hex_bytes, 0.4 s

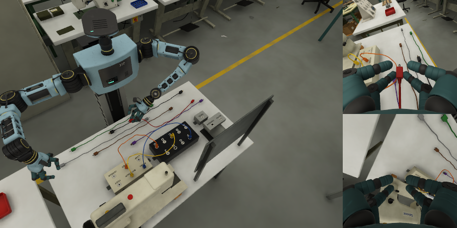R -501 1009 331, 25 97 -8, 30 0 95, 20, tips 19 -19 109, 19 18 108, -19 21 131, -19 -21 131. L -188 1114 703, -69 52 -50, -44 24 86, 24, tips 19 20 109, 19 -20 109, -19 -14 129, -19 13 129. Base. Camera 1306, 5 83 56, 100 -6 0

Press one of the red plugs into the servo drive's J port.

800800800800800800D098008008008008008008008008008008008007C16916E07267D7B37CA4800800800800800800800800800800800800800800800
